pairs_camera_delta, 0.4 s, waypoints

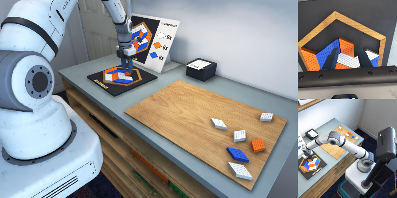R -116 -161 1016, 2 84 54, 66 40 -64, 45. Base. Camera 466, -2 -84 -54

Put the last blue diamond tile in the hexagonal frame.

position x=+33 y=+5 z=-53 rotation rx=+0.1 ry=+3.2 rz=+2.0 grip=+1 | base forward=+0 left=+0 turn_left=+0.0
